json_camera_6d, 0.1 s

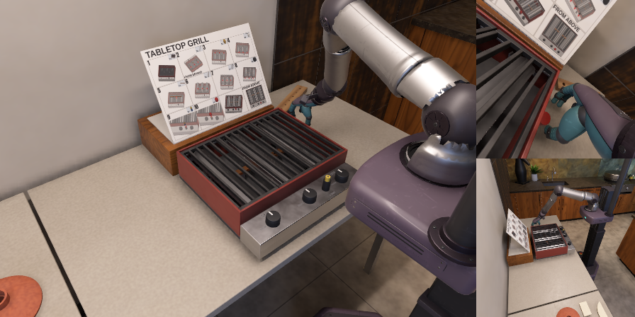R 226 -130 1355, -1 77 63, -58 -52 63, 49, tips 14 15 124, 24 79 125, 6 79 125, -10 40 66, -21 39 59. Base. Camera 833, 1 -77 -64
{"arm": {"position": [0.226, -0.130, 1.355], "rotation": [-0.811, 0.365, -0.457, -0.585, -0.516, 0.626], "gripper": 0.049, "thumb": [0.014, 0.015, 0.124], "index": [0.024, 0.079, 0.125], "middle": [0.006, 0.079, 0.125], "ring": [-0.010, 0.040, 0.066], "little": [-0.021, 0.039, 0.059]}, "base": [0.000, 0.000, 0.000]}

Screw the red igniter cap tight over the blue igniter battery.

{"arm": {"position": [0.227, -0.112, 1.371], "rotation": [-0.812, 0.365, -0.456, -0.584, -0.517, 0.626], "gripper": 0.049, "thumb": [0.015, 0.015, 0.124], "index": [0.024, 0.078, 0.125], "middle": [0.006, 0.078, 0.125], "ring": [-0.010, 0.040, 0.066], "little": [-0.021, 0.039, 0.059]}, "base": [0.000, 0.000, 0.000]}
